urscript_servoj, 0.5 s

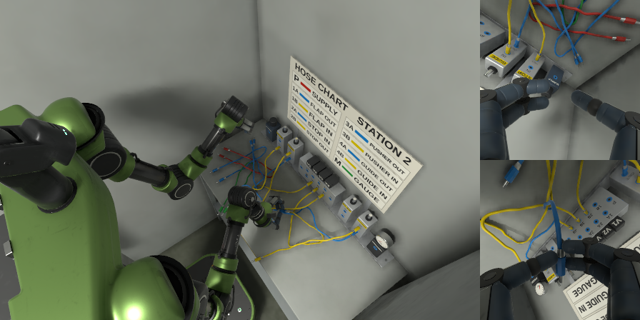R joints -39 0 109 -34 -113 -8, 497 -34 171, 72 0 -70, 48 73 49, 5, tips 0 -11 127, 12 11 131, -12 12 130. L joints 7 15 109 -37 -114 -78, 572 333 243, 39 0 -92, -46 87 -19, 25, tips 0 22 130, 12 -20 131, -12 -20 131. Torso joints 736. Base. Camera 212 -380 1277, 22 48 -85, 83 -54 -10
servoj([-0.6888, 0.0035, 1.9079, -0.5913, -1.9704, -0.1405]) # right
rq_move(244) # right
set_thumb([0.000, -0.011, 0.127]) # right
set_index([0.012, 0.011, 0.131]) # right
set_middle([-0.012, 0.012, 0.130]) # right
servoj([0.1145, 0.2606, 1.8987, -0.6502, -1.9894, -1.3610]) # left
rq_move(205) # left
set_thumb([0.000, 0.022, 0.130]) # left
set_index([0.012, -0.020, 0.131]) # left
set_middle([-0.012, -0.020, 0.131]) # left
set_torso([0.736])
set_base([0.000, 0.000, 0.0000])

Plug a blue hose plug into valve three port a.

servoj([-0.6772, 0.1383, 1.7959, -0.7782, -1.9714, -0.5245]) # right
rq_move(255) # right
set_thumb([0.000, -0.002, 0.121]) # right
set_index([0.012, 0.003, 0.125]) # right
set_middle([-0.012, 0.003, 0.125]) # right
set_base([0.000, 0.000, 0.0001])
